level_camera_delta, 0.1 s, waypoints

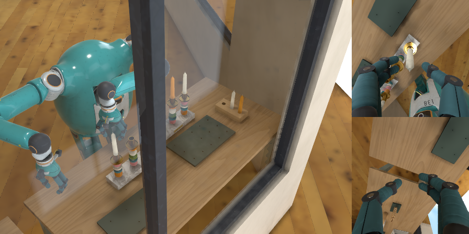R -452 1170 908, 0 100 0, 95 0 -31, 35, tips 0 -27 146, 12 25 146, -12 25 147. L -255 1131 1151, 0 100 0, -99 0 13, 48, tips 0 33 145, 12 -32 147, -12 -32 147. Base. Camera 1432, 1 67 75, 100 -1 0

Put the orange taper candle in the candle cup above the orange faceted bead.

R500500500500501500501t500500500i500500500m500501500 L510460500500499500501t500500500i500501500m500501500 B500500500
